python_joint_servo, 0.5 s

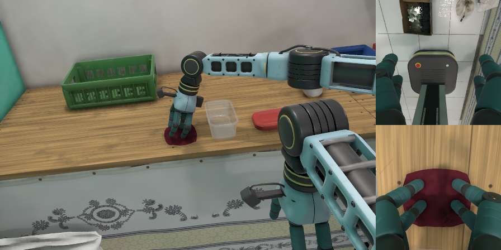R joints 78 54 -72 31 89 -71 62, 592 -587 21, 34 2 -94, 4 -100 -1, 39, tips 19 -28 131, 19 27 131, -19 28 131, -19 -28 131. L joints 94 9 -82 92 -86 98 -7, 408 -45 121, 0 0 -100, 0 -100 0, 112, tips 19 66 131, 19 -66 131, -19 -66 131, -19 66 131. Torso joints 407. Camera 571 305 581, -1 -85 -52, -99 7 -9
right.servo_j([1.362, 0.943, -1.256, 0.537, 1.553, -1.234, 1.074])
right.gripper.move(0.039)
right.move_thumb(0.019, -0.028, 0.131)
right.move_index(0.019, 0.027, 0.131)
right.move_middle(-0.019, 0.028, 0.131)
right.move_ring(-0.019, -0.028, 0.131)
left.servo_j([1.637, 0.157, -1.436, 1.603, -1.501, 1.714, -0.114])
left.gripper.move(0.112)
left.move_thumb(0.019, 0.066, 0.131)
left.move_index(0.019, -0.066, 0.131)
left.move_middle(-0.019, -0.066, 0.131)
left.move_ring(-0.019, 0.066, 0.131)
torso.move(0.407)

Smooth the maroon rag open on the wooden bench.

right.servo_j([1.379, 0.888, -1.249, 0.412, 1.557, -1.238, 1.002])
right.gripper.move(0.011)
right.move_thumb(0.019, -0.023, 0.131)
right.move_index(0.019, 0.022, 0.131)
right.move_middle(-0.019, 0.022, 0.131)
right.move_ring(-0.019, -0.022, 0.131)
